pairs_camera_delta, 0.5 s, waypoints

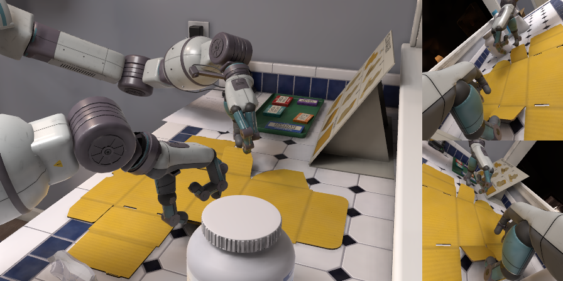R -19 118 753, 25 84 48, 77 -47 43, 36, tips 20 19 141, 23 96 141, 8 54 93. L 74 17 974, 12 98 18, -17 -16 97, 36, tips 20 -19 140, 23 -96 141, 8 -54 93. Base. Camera 474, 0 -91 -41

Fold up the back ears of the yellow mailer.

R: position x=+17 y=-28 z=+32 rotation rx=-0.3 ry=+2.1 rz=+2.0 grip=-2 thumb thumb_x=+4 thumb_y=+1 thumb_z=-1 index index_x=+0 index_y=+0 index_z=+0 middle middle_x=+0 middle_y=+0 middle_z=+0 | L: position x=-13 y=+6 z=-42 rotation rx=+1.1 ry=-2.7 rz=-0.7 grip=-1 thumb thumb_x=+4 thumb_y=-1 thumb_z=+0 index index_x=+0 index_y=+0 index_z=+0 middle middle_x=+0 middle_y=+0 middle_z=+0 | base forward=+0 left=+0 turn_left=+0.0
